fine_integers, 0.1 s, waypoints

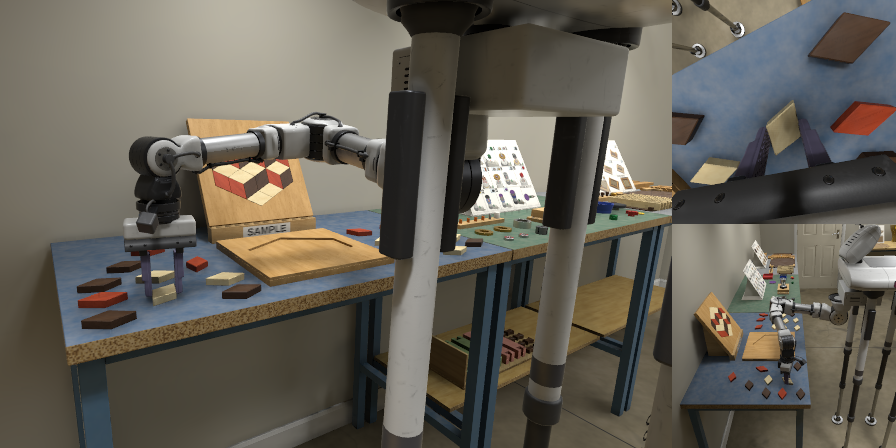R 536 339 21, 0 0 -100, 17 98 0, 37. Base. Camera -232 492 300, 81 -54 -21, -55 -84 2
53552,33927,2114,2750,31295,34,3749,0,0,0

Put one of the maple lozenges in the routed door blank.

53688,33763,4179,2752,31290,37,2729,-20,-28,0
